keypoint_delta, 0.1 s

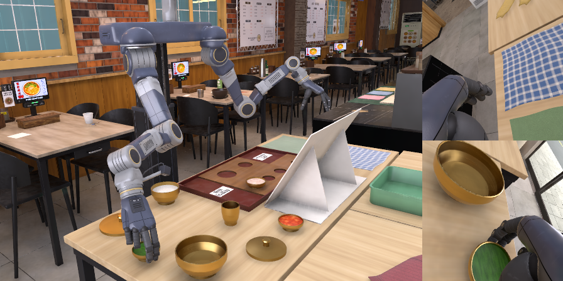R -181 523 813, 0 100 0, 41 0 -91, 65, tips 15 5 124, 24 84 125, 7 86 126, -10 40 66, -22 39 59. L 481 363 1711, 0 100 0, -94 0 35, 96, tips 15 12 123, 21 -106 124, 4 -106 125, -13 -107 122, -28 -104 102. Base. Camera 547, -1 28 96, 100 4 0

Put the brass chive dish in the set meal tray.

R500500500507500484493499516t501524498i499489499m499489498r500500497l501500497 L500500500 B500500500
